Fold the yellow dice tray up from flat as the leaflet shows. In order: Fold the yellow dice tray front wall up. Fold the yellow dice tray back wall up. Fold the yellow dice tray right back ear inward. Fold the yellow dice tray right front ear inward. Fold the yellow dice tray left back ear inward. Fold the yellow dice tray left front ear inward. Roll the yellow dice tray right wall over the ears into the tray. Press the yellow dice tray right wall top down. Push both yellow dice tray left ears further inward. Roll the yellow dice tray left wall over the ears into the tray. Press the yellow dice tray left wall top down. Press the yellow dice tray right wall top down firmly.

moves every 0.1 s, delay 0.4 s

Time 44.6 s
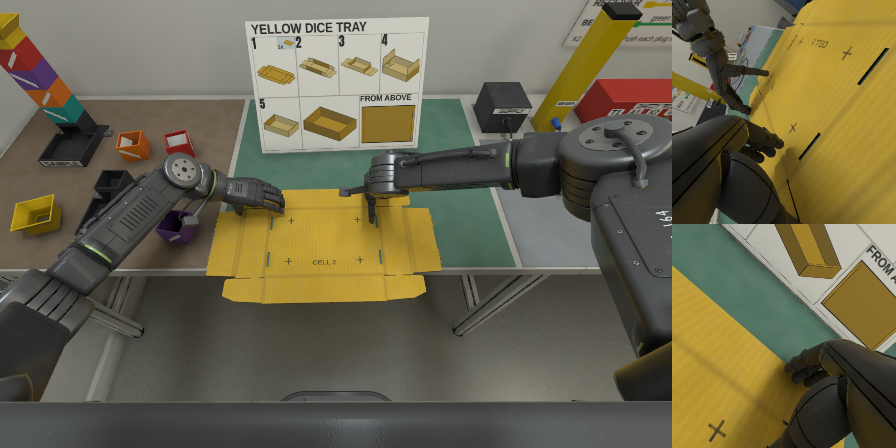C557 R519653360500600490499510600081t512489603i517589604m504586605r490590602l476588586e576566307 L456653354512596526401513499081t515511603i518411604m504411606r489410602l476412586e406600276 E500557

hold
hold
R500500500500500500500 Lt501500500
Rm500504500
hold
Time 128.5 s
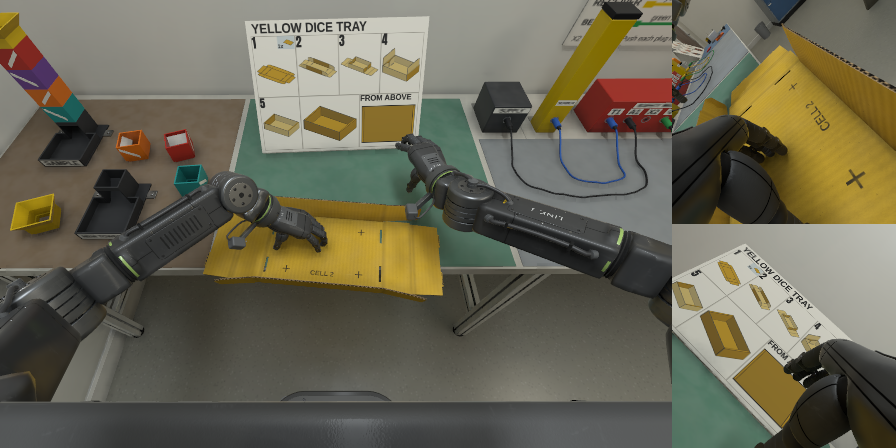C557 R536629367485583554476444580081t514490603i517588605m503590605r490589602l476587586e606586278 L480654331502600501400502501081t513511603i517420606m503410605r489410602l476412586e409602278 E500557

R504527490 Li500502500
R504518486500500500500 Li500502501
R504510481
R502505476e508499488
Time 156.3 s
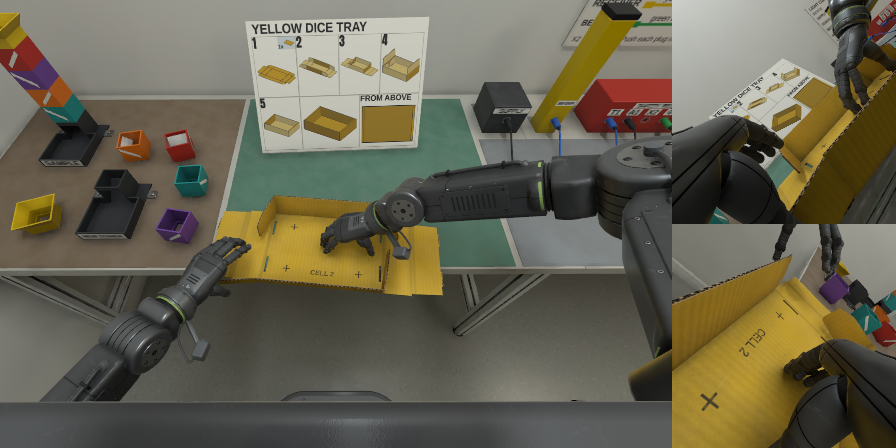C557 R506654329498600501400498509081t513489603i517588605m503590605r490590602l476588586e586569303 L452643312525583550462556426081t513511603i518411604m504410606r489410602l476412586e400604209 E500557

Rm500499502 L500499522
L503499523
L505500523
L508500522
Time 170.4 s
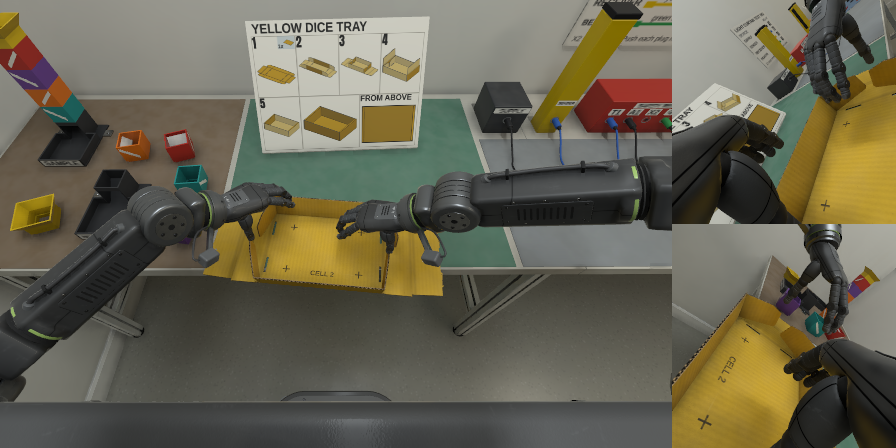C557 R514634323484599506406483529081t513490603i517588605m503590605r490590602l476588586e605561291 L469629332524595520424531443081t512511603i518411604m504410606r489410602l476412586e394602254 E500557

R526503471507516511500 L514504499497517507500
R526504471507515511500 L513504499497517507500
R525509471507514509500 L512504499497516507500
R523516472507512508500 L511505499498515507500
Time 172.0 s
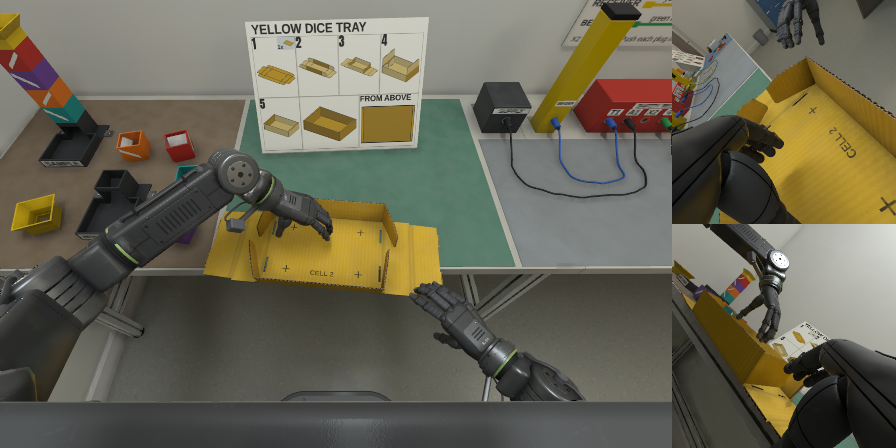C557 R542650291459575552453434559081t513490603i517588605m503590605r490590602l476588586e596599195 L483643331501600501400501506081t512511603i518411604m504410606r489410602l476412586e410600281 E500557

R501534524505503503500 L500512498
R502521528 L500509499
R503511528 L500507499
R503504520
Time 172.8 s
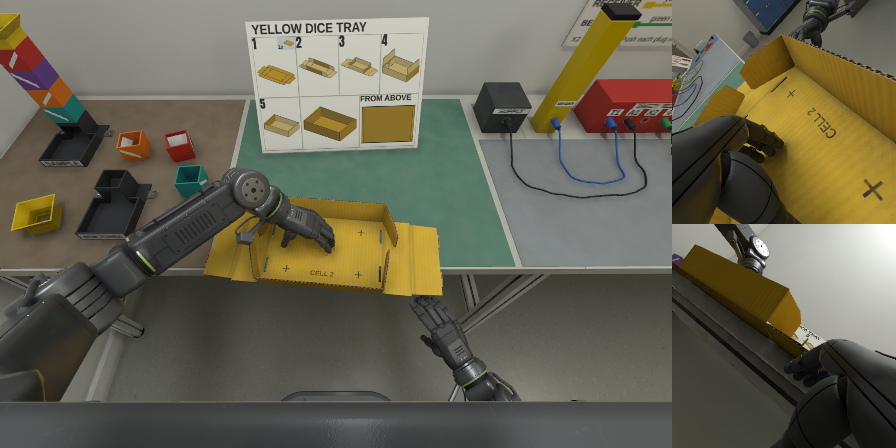C557 R544674298461561569470421553081t513490603i517588605m503590605r490590602l476588586e570617202 L484654331501600501400501509081t512511603i518411604m504410605r489410602l476412586e413603280 E500557

Lt500499500
hold
hold
Lm499500502
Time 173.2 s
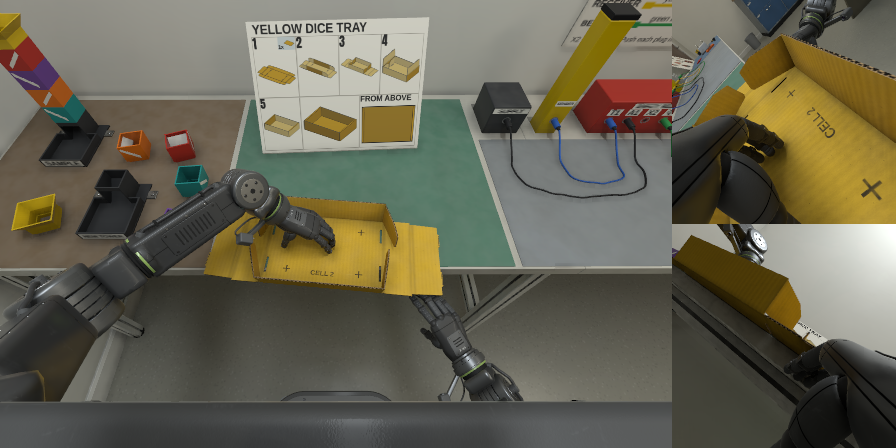C557 R545674301461562569469421553081t513490603i517588605m503590605r490590602l476588586e571618205 L484654332502600501400502509081t512511603i518411604m504410604r489410602l476412586e414603280 E500557

hold
Lt501499500
Lm498500501
Lt500501500
Lt500501500
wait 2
R501494502
R501488504500498500500
R501483505
R502482505500497500500t500501501i500501500m500498501r500499500l500499500 Lm499499501
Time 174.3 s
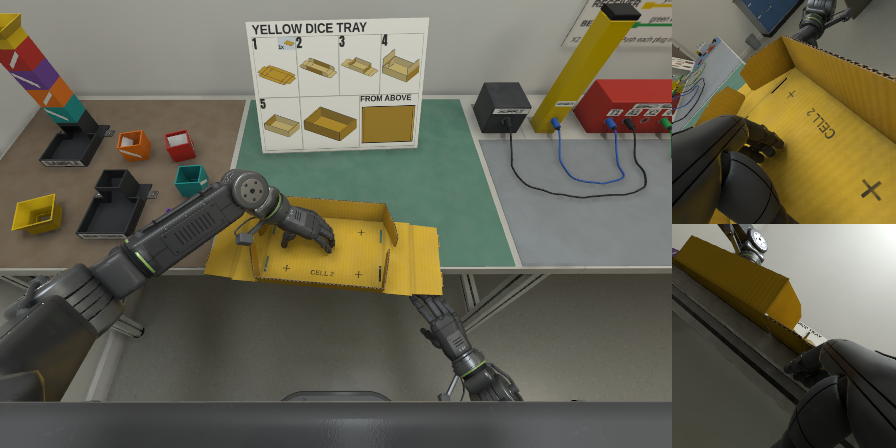C557 R545674301461562569469421553081t513490603i517588605m503590605r490590602l476588586e571618205 L484654332502600501400502509081t513511603i518411604m503411605r489410602l476412586e413603280 E500557

R502482506501495501500t500500501m500499501r499500500
R503483507501492501500m500499500r500499500
R503483508501490501500r500501500l501499501
R503484507501489501500t500502501i500498501m500500499r500498500l500499501
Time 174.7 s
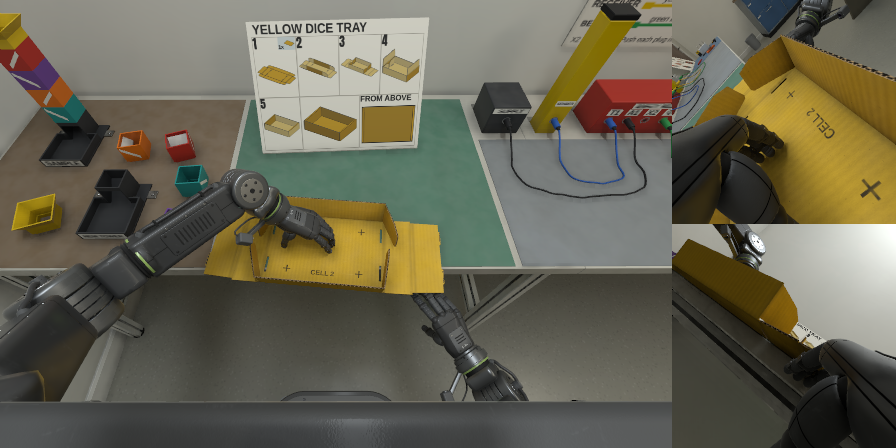C557 R545671302460562568468421553081t513490603i517588605m503589605r490590602l476588586e573618204 L484654332502600501400502509081t513511603i518411604m503410605r489410602l476412586e413603280 E500557

R502483508501488501500l501498502 Lm501501501
R501483508501487501500t500503501i500497501m499499500l500499500 Lm502502501
R500482509501486501500t500505502i500497501m499500500r500498500l500499500 Lm502503501
R499482509501485501500t500512503i500494502m499497500r500496500l500498501
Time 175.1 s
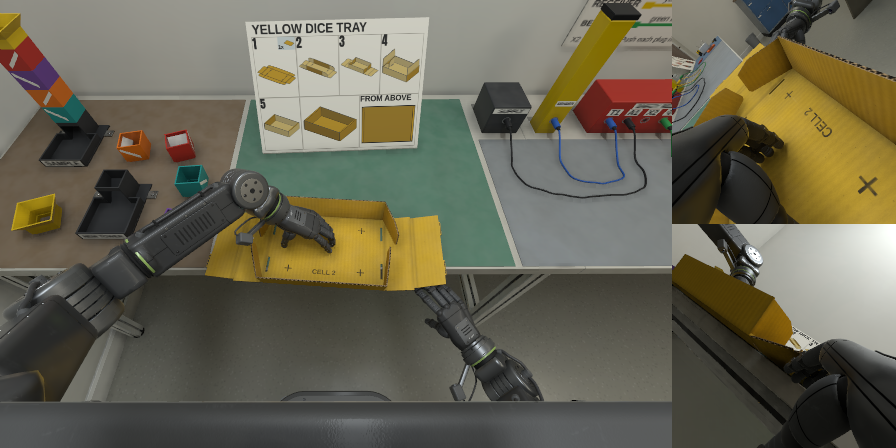C557 R546666304454561565465421550081t513490603i517589604m504586606r489589602l476587586e578616205 L484654332502600501400502509081t513511603i518411604m502409605r489410602l476412586e413603280 E500557

R498483510501485501500t500521503i500490502m500495500 Lm503505501
R496484510500485501500t500521502i500489502m500495500r500495500l500497502 Lm503505502
R495484510500485500500t501526499i500487501m500494500 Lm503506502
R494483509500486500500t501518498i500490500m500495500r500495500l500496502 Lm503506502
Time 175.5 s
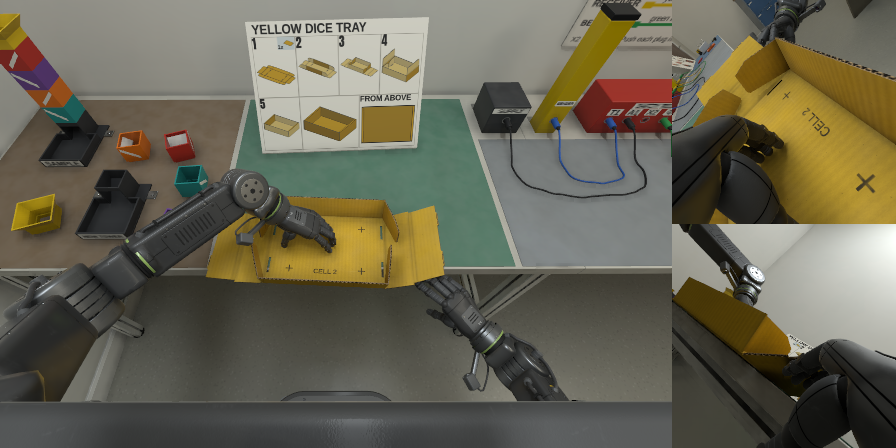C557 R546660306445559559459420543077t513495605i517585606m504584606r489586602l477585587e586615210 L484654332502600501400502509081t513511603i518411604m501407605r489410602l476412586e413603280 E500557

R492483510500486500500t501514496i500492499m500495499 Lm503507502
R492484511500487500500t499487498i500499497m500490499r500487500l500488502 Lt500499500m504507502
R491485511500487500500t499478499i500507498m500497499r500495500l500495502 Lm504508502
R490485511500487500500t499491500i500496499m500488499r500487500l500492502
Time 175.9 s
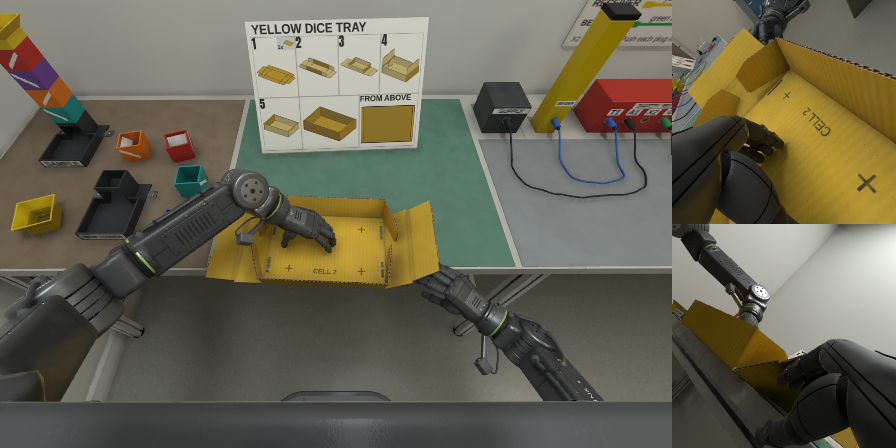C557 R544655309436559549453419536039t513521607i517570608m503576606r489581602l477582589e594613217 L484654332502600501400502509081t513511603i518411604m502408605r489410602l476412586e413603280 E500557

R489486511500487500500t500495500i501500500m500495500r500496500l500497500 Lm503508502
R489487511500487500500t500496500i501504500m500502501r500501500l500501499
R489489511500487500500i500509500m500508501r500504500l500503499 Lm503508502
R490490511500488500500t500496500i500510499
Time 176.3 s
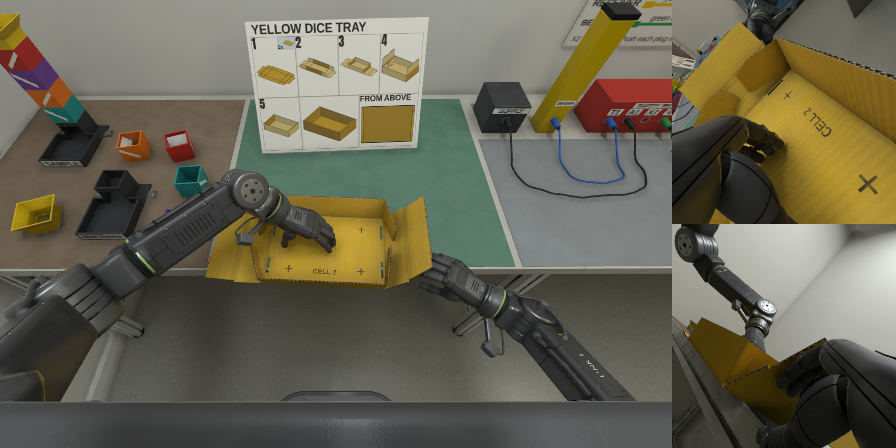C557 R541651312429558540449419529042t513513605i517567606m503567605r489571602l477573592e598611225 L484654332502600501400502509081t513510603i518411604m503409605r489410602l476412586e413603280 E500557

R493492508500491499500i500509499m500504500 Lt500501500
Lm502508501
Ri500506500
R498499500i500505500 Lm501508502
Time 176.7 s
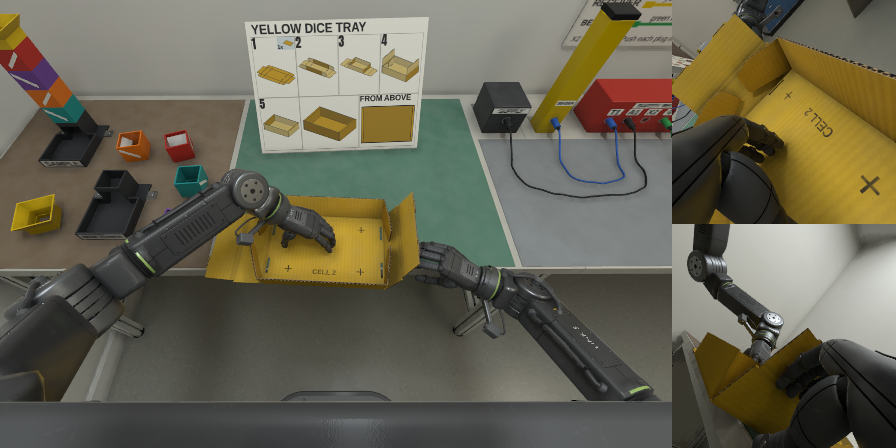C557 R538647315424558529446419521045t513509605i518567606m503568606r489570602l477573592e600611234 L484654332502600501400502509081t513510603i518411604m504409605r489410602l476412586e413603280 E500557

hold
hold
hold
hold
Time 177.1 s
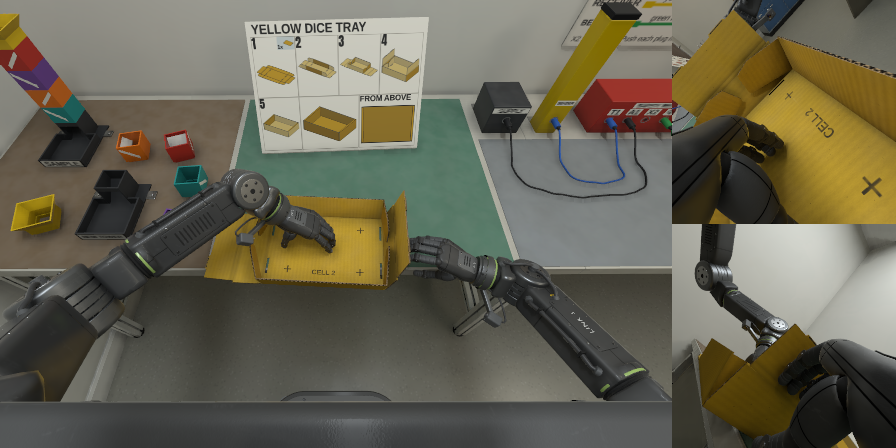C557 R537646316423559525444419518050t513508605i518571605m503570606r489570602l477573592e601610239 L484654331502600501400502509081t513511603i518411604m504411605r489410602l476412586e413603280 E500557

hold
Ri500502501 Lm500507502
hold
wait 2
Ri499501500 Lm500506502
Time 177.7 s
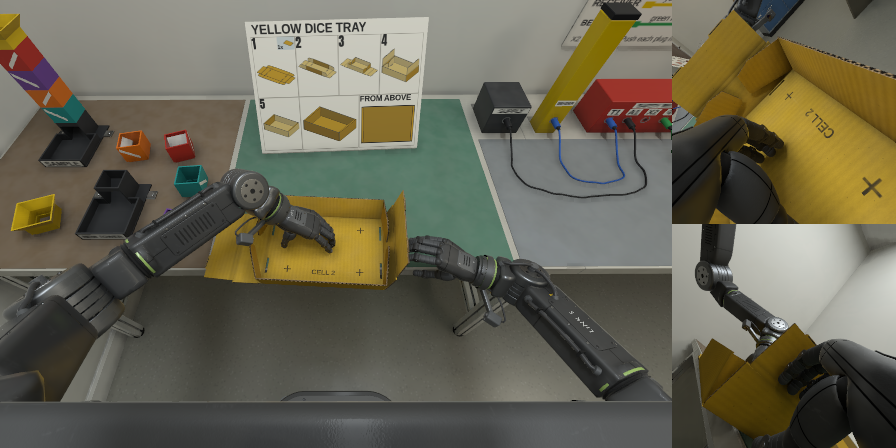C557 R537646316423559525444419518050t513508605i518572605m503570606r489570602l477573592e601610239 L484654331502600501400502509081t513511603i518411604m504411605r489410602l476412586e413603280 E500557

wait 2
R497497502500496500500i500499500l500499500
R496495505500492501500t500504500i500501500m500499500
R494493508501489501500t500509499i501498499m500497499
R493492510501488501500t500500499i501500500m500499500
R492491510500488501500t500497500i500502500
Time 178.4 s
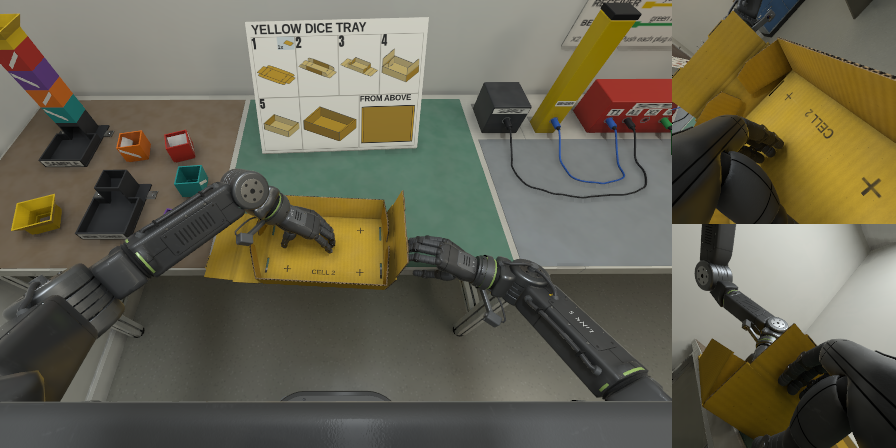C557 R537646316423559525444419518050t513508605i517571606m503570606r489570602l477573592e601610239 L484654331502600501400502509081t513511603i518411604m504411605r489410602l476412586e413603280 E500557

R492491509500489500500i500504500m500501500
R491491509500490499500 Lm500505501
R491492509500491499500t500500501i500504500r500499500l500499500
R489493508500493499500t500501500i500504500
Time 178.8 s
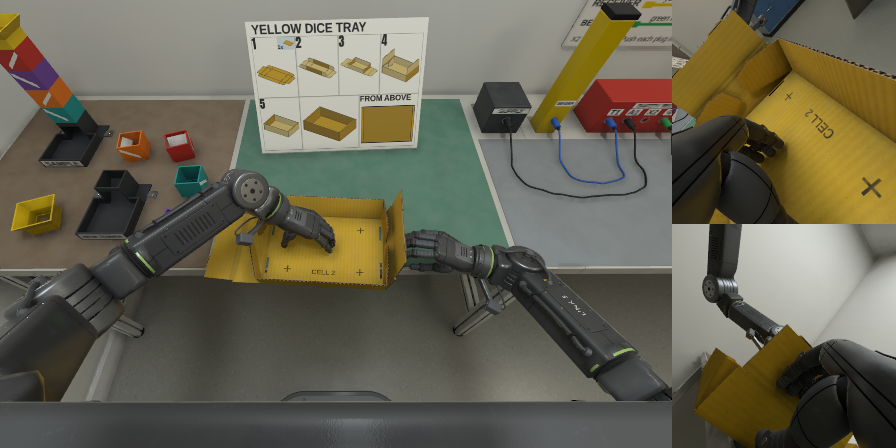C557 R535644318420557516444418511042t513513604i518566605m503569605r489570602l477572592e600610245 L484654331502600501400502509081t513511603i518411604m504411606r489410602l476412586e413603280 E500557

R489495506
R488497505
R489498505i500503500
hold
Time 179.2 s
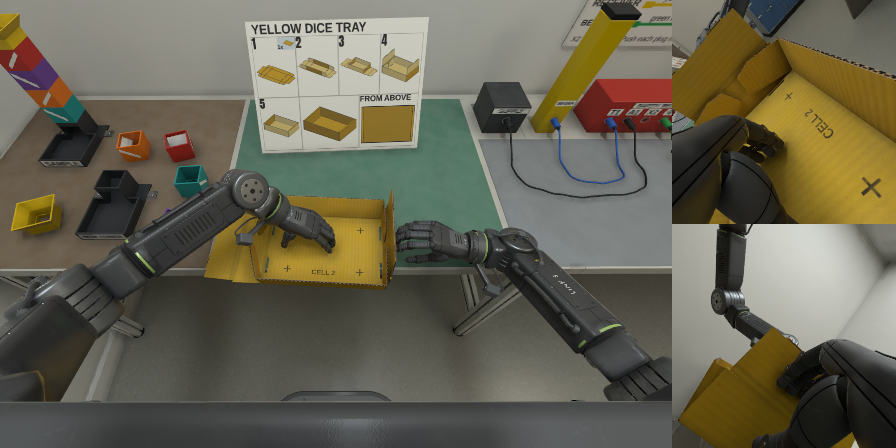C557 R533641321419558507443418504047t513509605i518568605m503569605r489570602l477571592e598610253 L484654331502600501400502509081t513511603i518411604m504411605r489410602l476412586e413603280 E500557

R495499502
hold
Ri499504500 Lm500505502
hold
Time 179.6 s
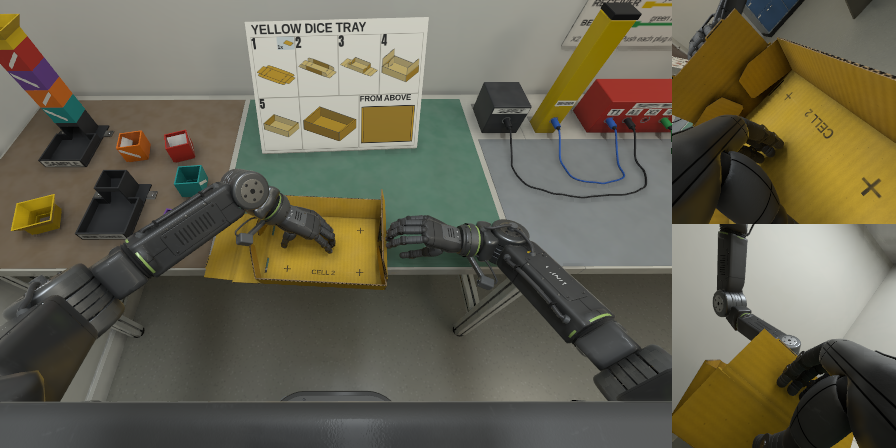C557 R530640323419558505442418503046t513510605i518568605m503569605r489570602l477571592e597610256 L484654331502600501400502509081t513511603i518411604m503411605r489410602l476412586e413603280 E500557

hold
hold
Lm500504501
hold
Ri500504501
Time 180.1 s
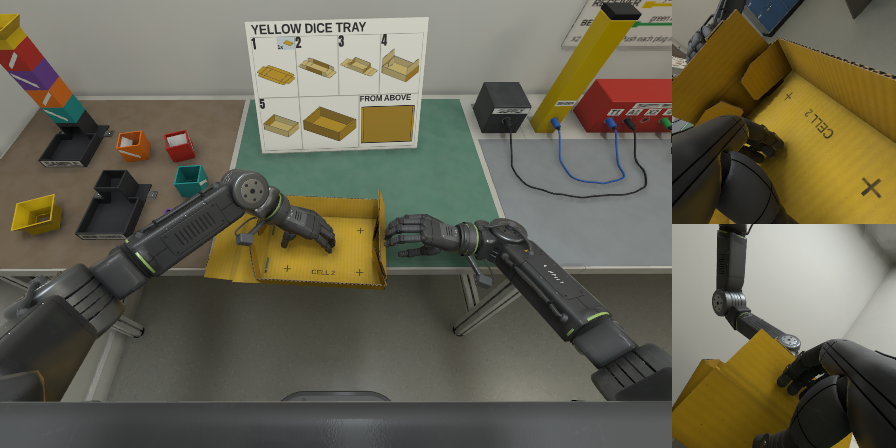C557 R529640323419558505442418503046t513510605i518568605m503569605r489570602l477571592e596610257 L484654331502600501400502509081t513511603i518411604m503411605r489410602l476412586e413603280 E500557

hold
hold
Lm499504502
hold
hold
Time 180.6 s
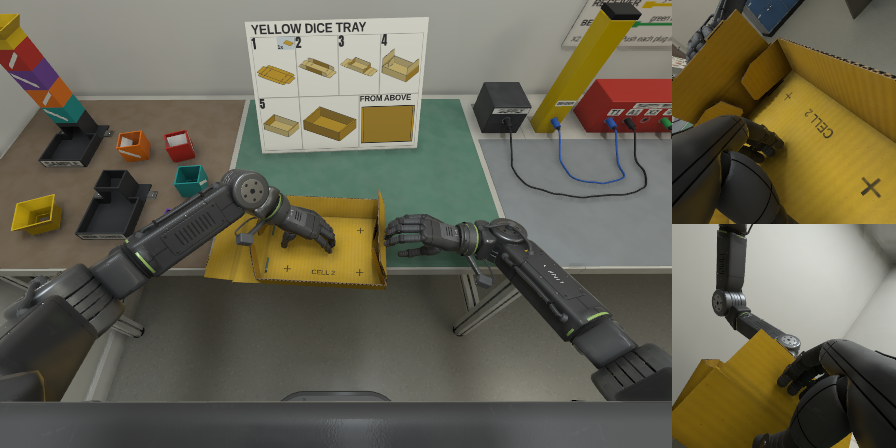C557 R529640323419558505442418503046t513510605i518569605m503569605r489570602l477571592e596610257 L484654331502600501400502509081t513511603i518411604m503411605r489410602l476412586e413603280 E500557

hold
Ri500504499 Lm500504502
hold
hold
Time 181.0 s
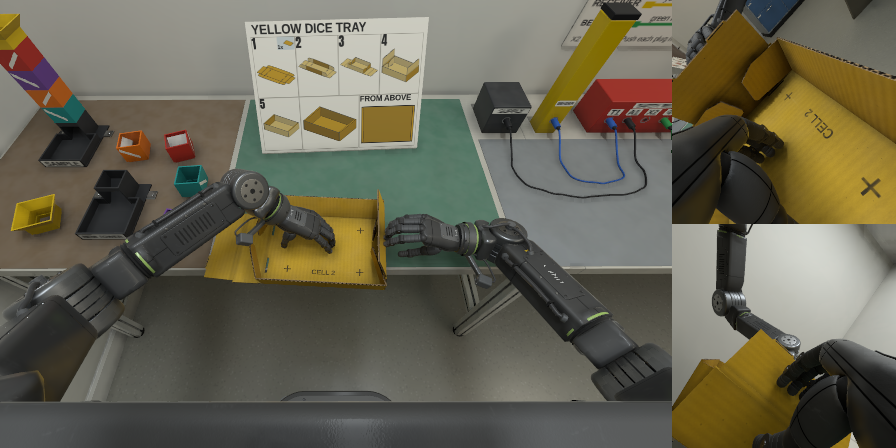C557 R529640323419558505442418503046t513510605i518569606m503569605r489570602l477571592e596610257 L484654331502600501400502509081t513511603i518411604m503411605r489410602l476412586e413603280 E500557

hold
hold
Ri500503500
hold
hold
Lm500504501
Ri500502501
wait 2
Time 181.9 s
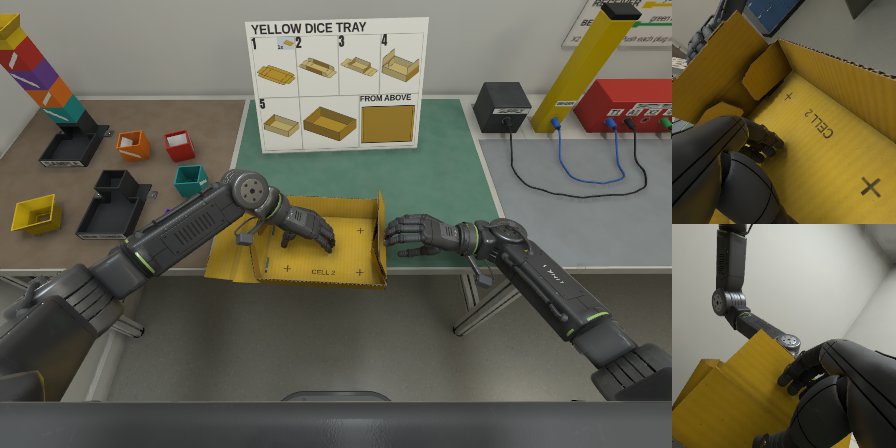C557 R529640323419558505442419503047t513510605i518569605m503569605r489570602l477571592e596610257 L484654331502600501400502509081t513511603i518411604m503410606r489410602l476412586e413603280 E500557

hold
R498500499500500500500 Lm499503501
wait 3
Ri500502499
hold
hold
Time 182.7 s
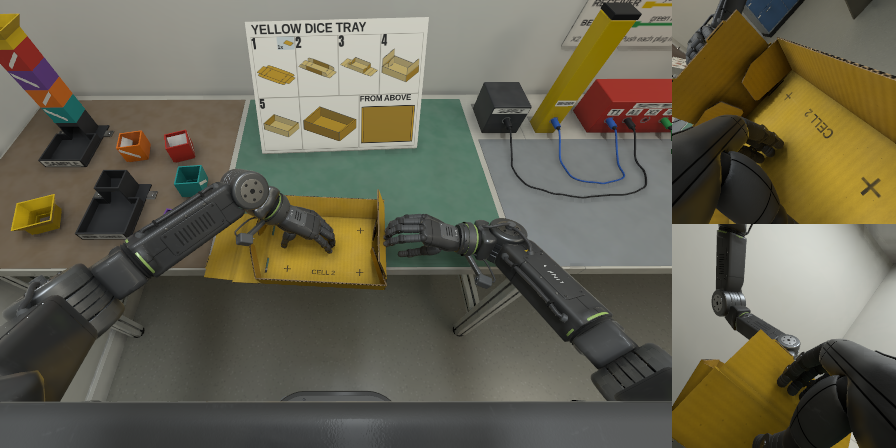C557 R529640323419558505442418503046t513510605i517569606m503569605r489570602l477571592e596610257 L484654331502600501400502509081t513511603i518411604m503410605r489410602l476412586e413603280 E500557

hold
Lm500503502
hold
Ri501502501m500499500
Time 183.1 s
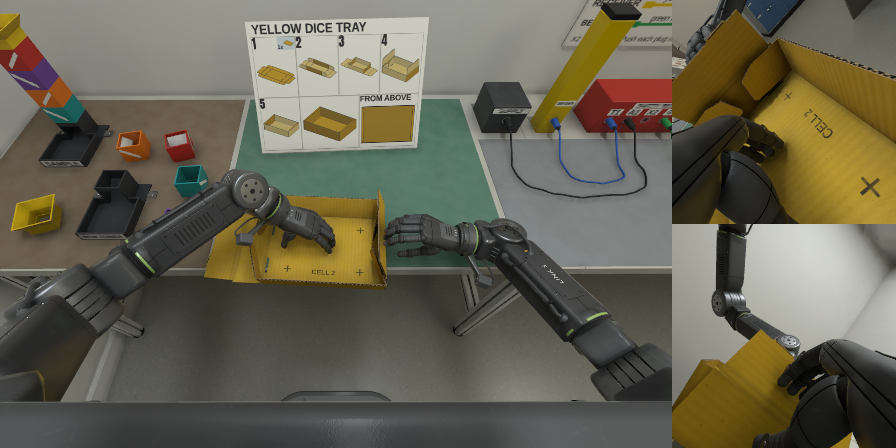C557 R529640323418558505442418503046t513510605i517569605m503569605r489570602l477571592e596610257 L484654331502600501400502509081t513511603i518411604m503410605r489410602l476412586e413603280 E500557

R499500500
hold
hold
hold
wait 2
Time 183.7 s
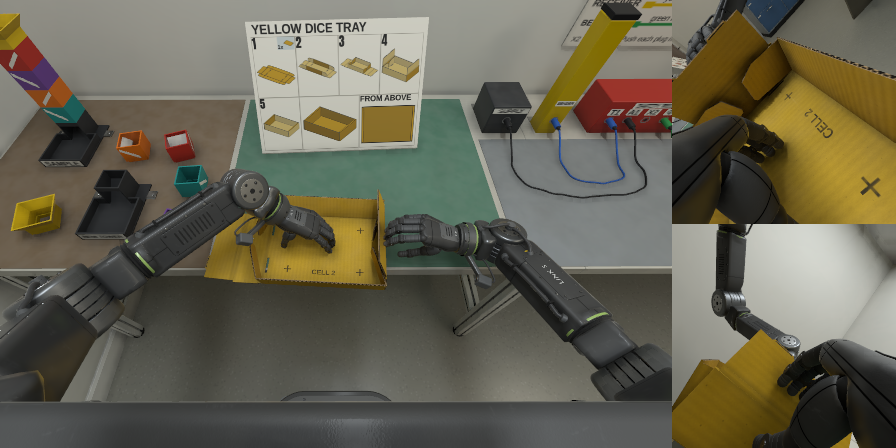C557 R529640323418558505442418503046t513510605i518569605m503569605r489570602l477571592e596610257 L484654331502600501400502509081t513511603i518411604m503410605r489410602l476412586e413603280 E500557

R498495501500500500500t500497500i500504500m500503500r500503500l500503500
R497491503i500505500
R497488504t500495500i500509500m500505500r500505500l500504500
R496488504t500498500i500507500m500502500r500501500l500501500
R494492503t500498500i500507499m500502500r500502500l500501500
R492496502r500500499
R490499502500500499500
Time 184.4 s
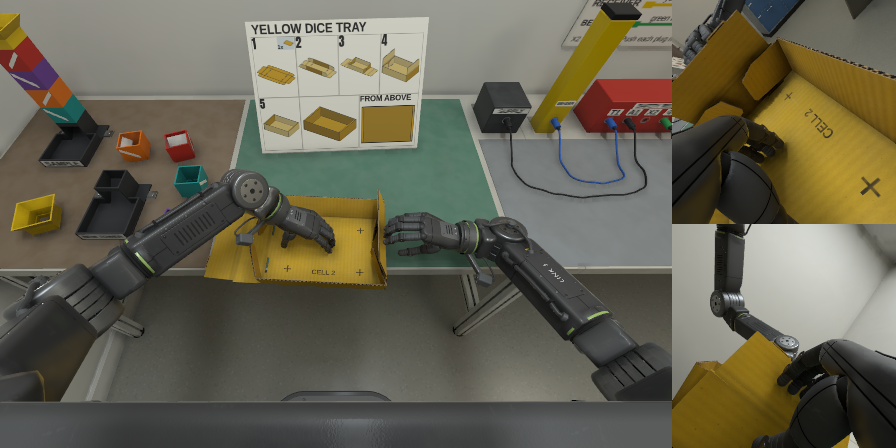C557 R529638324418558505443418503050t513508605i518570606m503571605r489572602l477574592e596610257 L484654331502600501400502509081t513511603i518411604m503410605r489410602l476412586e413603280 E500557

R490501502500500498500t500501500i499499500r500499500
R490502501500501495500 Lm500504501
R490503501500501492500i499497500m500499500l501499500
R490504501499501490500t500505500i500496500m500499500
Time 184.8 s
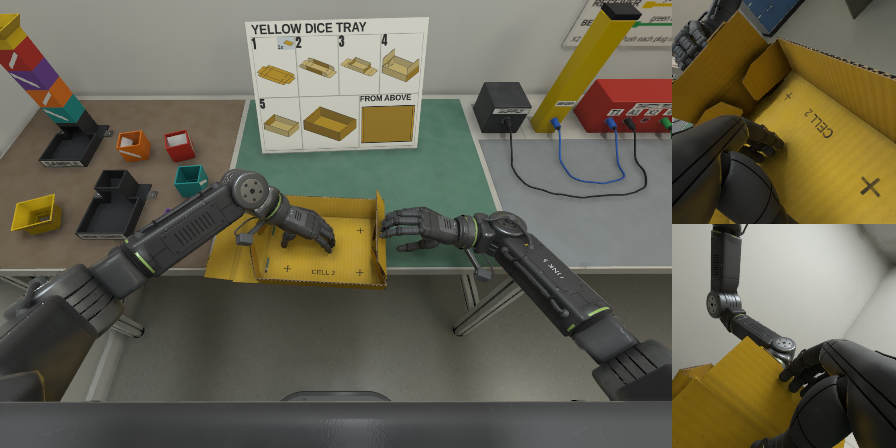C557 R527636325418558505443418503056t513505605i518576605m503573605r489574602l476576592e597610258 L484654331502600501400502509081t513511603i518411604m503410605r489410602l476412586e413603280 E500557

R491504501499500489500t500509499i500494500m500497500
R494503501t500499500i500498501m500499501
R496502501500500495500
hold
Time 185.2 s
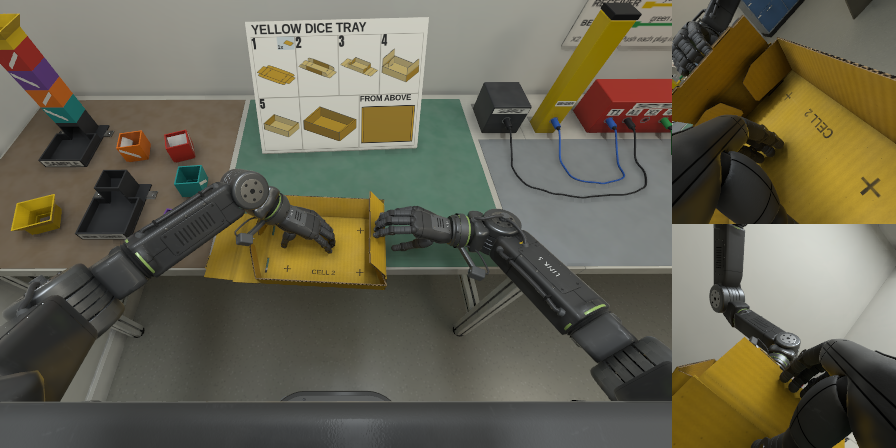C557 R524637325422562505438421503055t513506605i517574605m504573605r489573602l477575592e596609259 L484654331502600501400502509081t513511603i518411604m503410605r489410602l476412586e413603280 E500557

Rt500498500i500501500m499499500
hold
hold
hold
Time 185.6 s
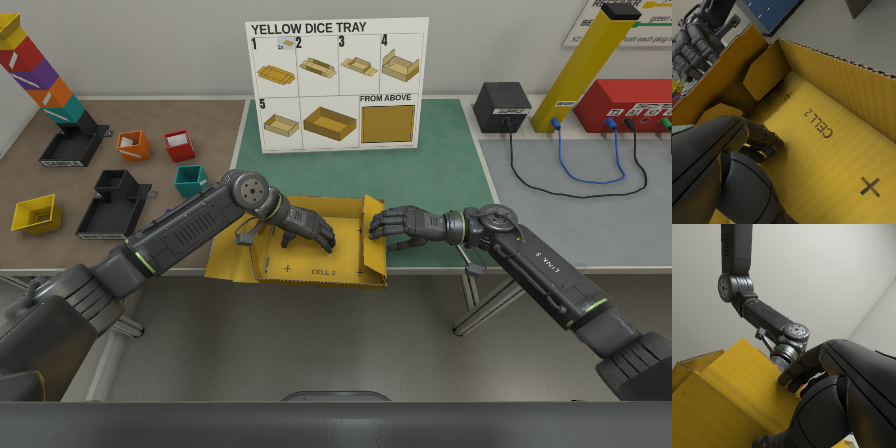C557 R523638326427568505432426504052t513507605i517572606m504573605r489573602l477574592e598608260 L484654331502600501400502509081t513511603i518411604m503410605r489410602l476412586e413603280 E500557

Ri500500499
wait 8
Rm499500501
Rm499499501
R498501500499500495500
R496503501499500489500i500499501r500499500l500499500
R494504502499500484500
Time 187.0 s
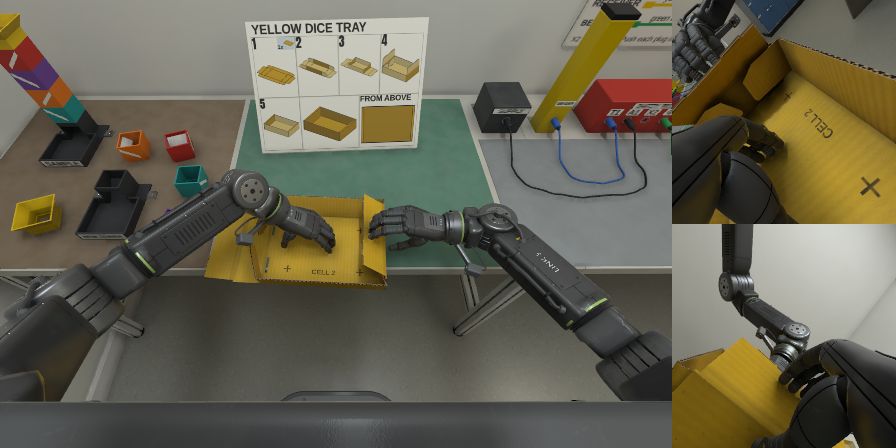C557 R523638326427568505432427504053t513507605i517572605m503572605r489573602l477574592e598608260 L484654331502600501400502509081t513511603i518411604m503410605r489410602l476412586e413603280 E500557

R493505502499500481500t500501500i500498500m500498500e508488511
R494506502499500480500t500504500i500498500r500499500l500499500 Lm500504502
R495507502499501479500t500509500i500496500m500497500r500498500l500498500
R496507501499501479500t501515498i500493499m500495499
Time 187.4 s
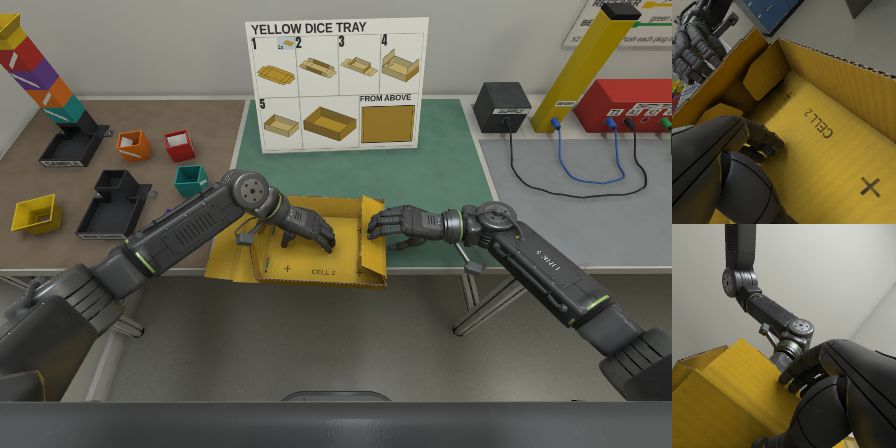C557 R522638326431572504428431504053t513507605i517572605m503572606r489573602l477574592e598607261 L484654331502600501400502509081t513511603i518411604m503410605r489410602l476412586e413603280 E500557

R496508501499500479500t501515498i500491499m500493499r500496500l500497500
R497508501499500480500t501509498i500493499r500493500l500494500
R497509501499500480500t500502500i500496500m500496500
R497509501499500481500
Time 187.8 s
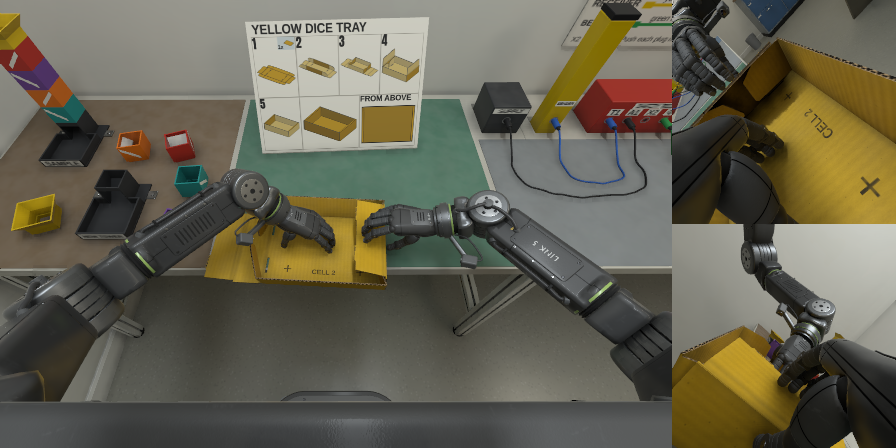C557 R521641326448585503415448505046t513512605i517569605m503572605r489571602l477572592e601603265 L484654331502600501400502509081t513511603i518411604m503410605r489410602l476412586e413603280 E500557

R497510500499500481500
R498512500499500484500t500504500i500495500m500496500r500497500l500497500
Rt500505499i500495500m500496500
Rm500496500r500497500l500497500
